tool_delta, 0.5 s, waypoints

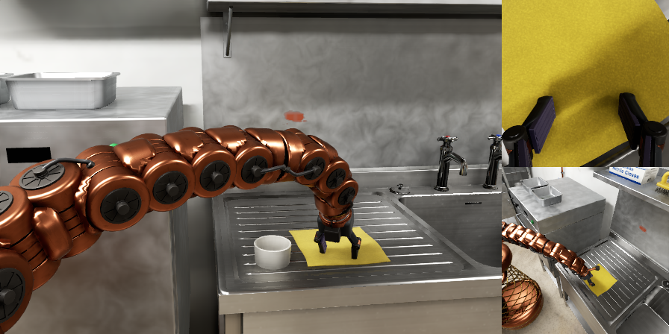R 207 465 931, 19 87 45, 93 0 -38, 64. Camera 481, 0 27 96, 100 0 0

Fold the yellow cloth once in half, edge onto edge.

R494499478505493483498
